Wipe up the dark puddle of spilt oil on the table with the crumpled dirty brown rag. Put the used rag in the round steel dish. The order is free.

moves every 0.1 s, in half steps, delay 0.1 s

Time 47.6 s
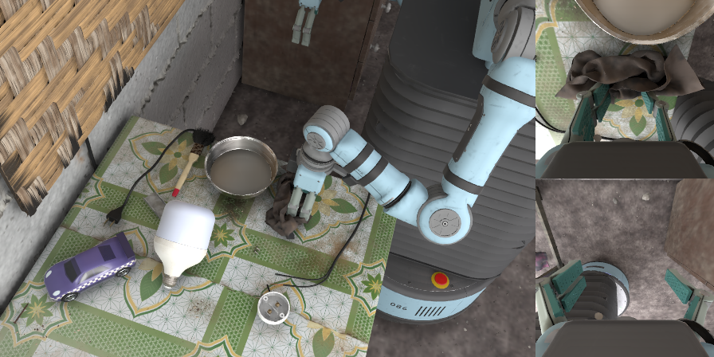C555 R541741540500600500531500595120e598693521 L533733399495600503531499595055e585693369

L497506497499500502490
L497506497499500502490
L499506497500500500490
L498508499500500500490
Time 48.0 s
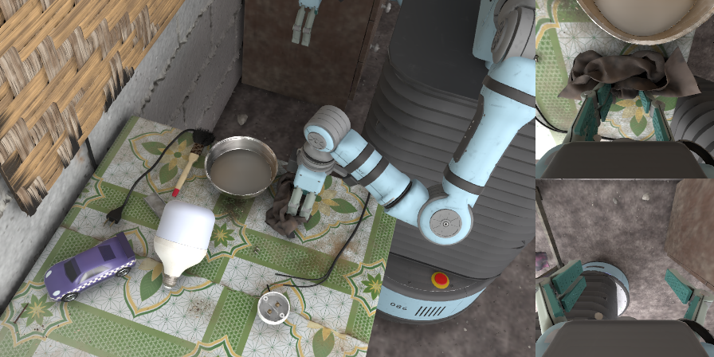C555 R541741540500600500531500595120e598693521 L533733399494600503532499595046e586693368

L498508499500500500490
L500508500501500498490
L501508503501500498490
L501510503503500499490
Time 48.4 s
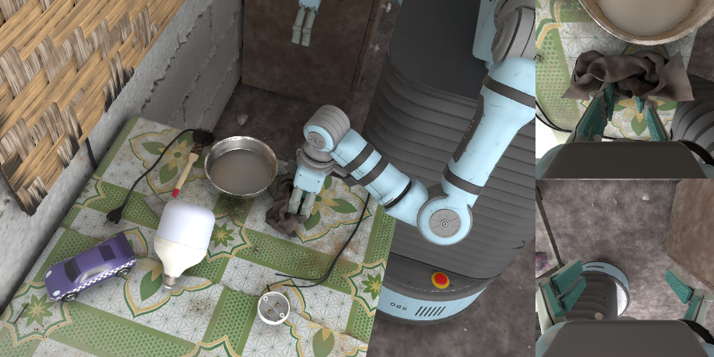C555 R541741540500600500531500595120e598693521 L533733399495600502531500595028e585693369

L499508502502500501490
L500508500502500501490
L501508503503500499490
L501508503501498498493
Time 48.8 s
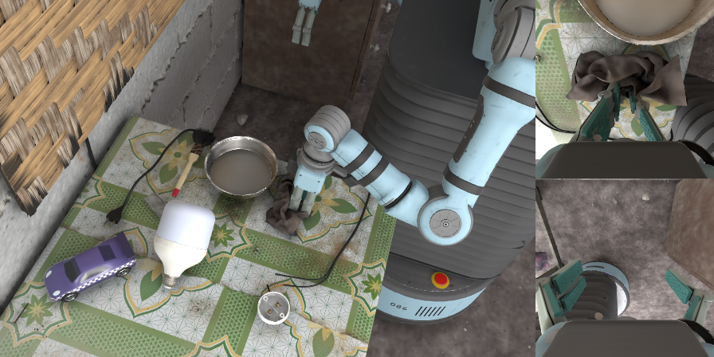C555 R541741540500600500531500595120e598693521 L533733399494600502532500595011e586693368

L499506502501498498495
L500506500
hold
L500492500504500502500
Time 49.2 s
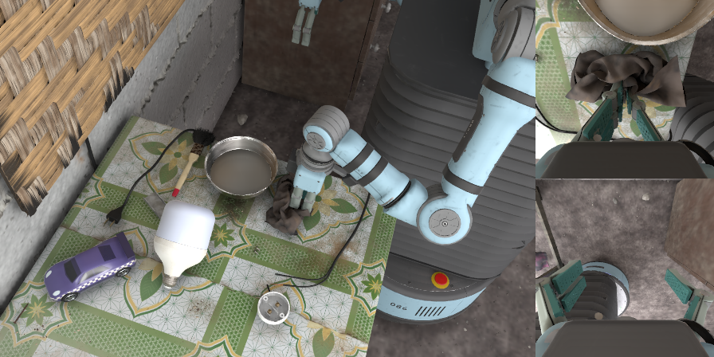C555 R541741540500600500531500595120e598693521 L533733399495600503531499595005e585693369

L497470501507500503500
L497438503509502504500
L498410504509502504500
L496396505512500503500
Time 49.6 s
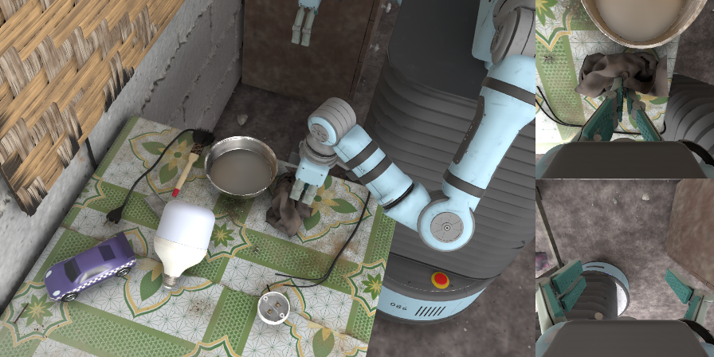C555 R541741540500600500531500595120e598693521 L532721399491599508532496595005e582685360

L494392504513500501500
L480400511514502502500
L459410519515502504500
L450428524517500507500
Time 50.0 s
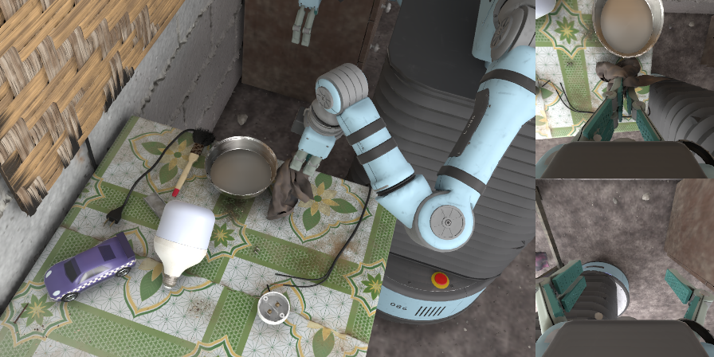C555 R541741539500600500531500595120e598693521 L529701401489598516532489594005e574673353

L455448524515500511500
L469470517509500508500
L486488507
hold
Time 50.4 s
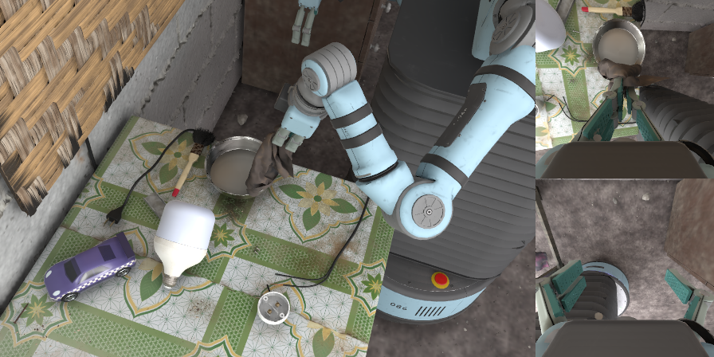C555 R541741540500600500531500595120e598693521 L521692405484596524533482593005e566671358

L500500500501500503500
hold
hold
hold
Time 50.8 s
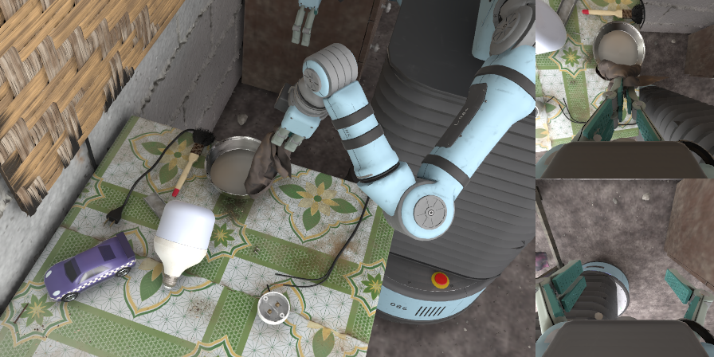C555 R541741540500600500531500595120e598693521 L521692405483595524533482593005e567671357

hold
hold
hold
hold
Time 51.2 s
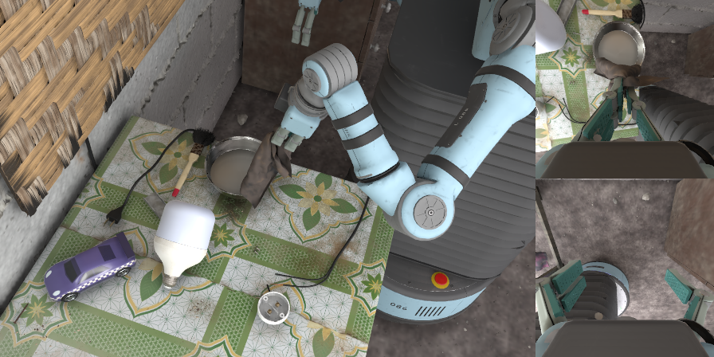C555 R541741540500600500531500595120e598693521 L521692405483595524533482593005e567671357

hold
hold
hold
hold
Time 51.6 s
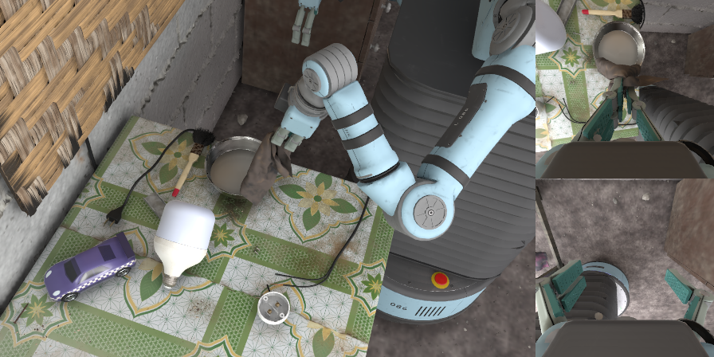C555 R541741540500600500531500595120e598693521 L521692405483595524533482593005e567671357

hold
hold
hold
L486484507506498507500
